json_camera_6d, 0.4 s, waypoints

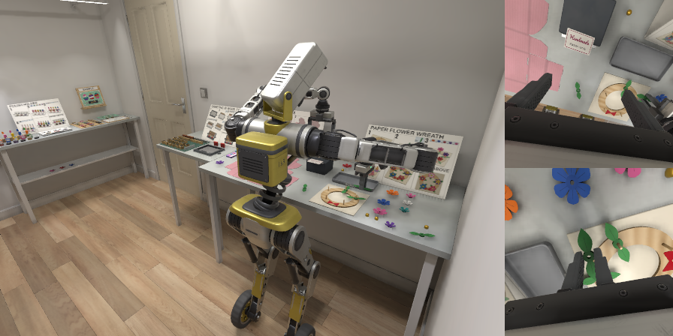R 520 87 1268, 4 92 40, -67 32 -66, 17. L 356 -176 1397, 4 91 40, 83 19 -52, 110. Base. Camera 672, -4 -91 -40
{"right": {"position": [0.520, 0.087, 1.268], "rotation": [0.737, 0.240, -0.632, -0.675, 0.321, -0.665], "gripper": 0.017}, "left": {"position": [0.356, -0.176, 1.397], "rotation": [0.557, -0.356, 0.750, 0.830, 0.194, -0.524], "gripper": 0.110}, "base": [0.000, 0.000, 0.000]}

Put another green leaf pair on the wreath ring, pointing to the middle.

{"right": {"position": [0.427, 0.077, 1.300], "rotation": [0.626, 0.289, -0.724, -0.778, 0.288, -0.558], "gripper": 0.007}, "left": {"position": [0.356, -0.176, 1.397], "rotation": [0.557, -0.356, 0.750, 0.830, 0.193, -0.524], "gripper": 0.110}, "base": [0.000, 0.000, 0.000]}
